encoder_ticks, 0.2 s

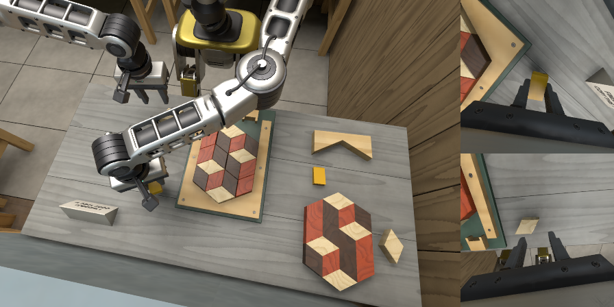R joints 108 35 -109 131 -85 74 -96, 300 -100 93, 0 0 -100, 15 -99 0, 44. L joints 84 -6 -91 50 -94 86 -94, 518 -55 51, 0 0 -100, 49 -87 0, 29. Torso joints 415. Base. Camera 621 176 641, -34 -8 -94, -17 98 -2
3272,2446,804,3541,1082,2890,958,44,3009,1984,1012,2623,982,3028,978,29,415,0,0,2048

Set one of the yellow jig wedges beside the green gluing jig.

3272,2446,804,3541,1082,2890,959,44,3005,1987,1010,2625,980,3025,979,0,415,0,0,2048
